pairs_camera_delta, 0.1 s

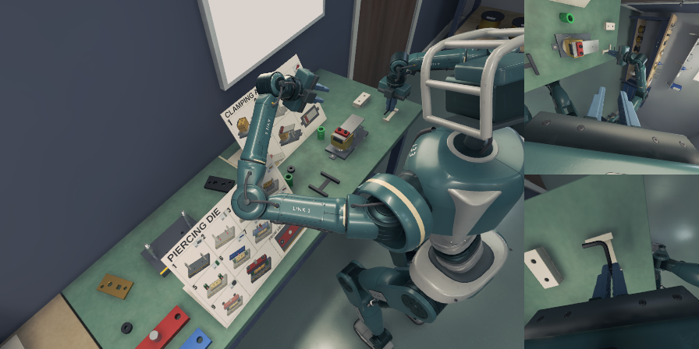R 521 -272 1357, 14 62 77, 70 49 -52, 6. L 176 -237 987, 74 -5 67, 38 -80 -47, 24. Base. Camera 1814, -12 -62 -77

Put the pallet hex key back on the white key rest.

R: position x=+3 y=+15 z=+17 rotation rx=-0.8 ry=-3.2 rz=-2.5 grip=-6 | L: position x=+0 y=+0 z=+0 | base forward=+0 left=+0 turn_left=+0.0
